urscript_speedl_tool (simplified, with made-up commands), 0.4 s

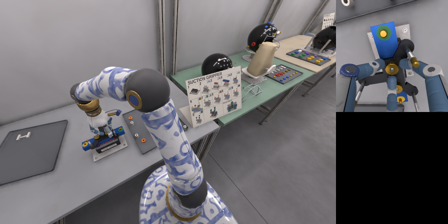R -313 538 362, 0 100 0, -19 0 -98, 31, tips 0 -23 146, 21 12 146, -20 12 146. Base. Head -30 47. Camera 657, 0 73 68, 100 0 0

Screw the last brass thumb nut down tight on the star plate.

speedl(in_tool([0.000, 0.000, 0.000, 0.00, 0.00, 0.00]), a=5)
rq_move(224)
set_thumb([0.000, 0.018, -0.002])
set_index([-0.015, -0.009, -0.002])
set_middle([0.017, -0.009, -0.002])
set_base([0.000, 0.000, 0.000])
set_head([0.00, 0.00])
